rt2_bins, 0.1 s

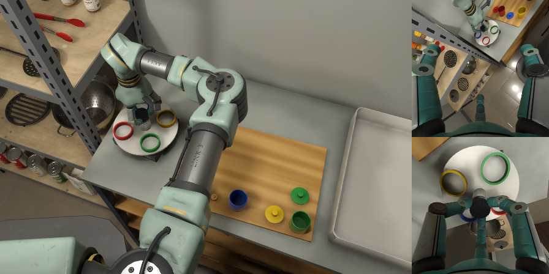R 559 -130 955, 0 0 -100, -22 98 0, 31, tips 0 -24 145, 21 9 145, -18 13 145. L 373 136 1263, 46 -51 -73, -80 -60 -8, 142, tips 0 82 147, 71 -41 147, -71 -41 147. Base. Camera -30 -308 1784, 52 0 -86, -5 -100 -3

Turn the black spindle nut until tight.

0 128 128 128 128 128 115 226 128 128 128 128 128 128 127 127 129 128 128 128 128 128 128 0 128 128 128 128 128 128 128 128 128 128 128 128
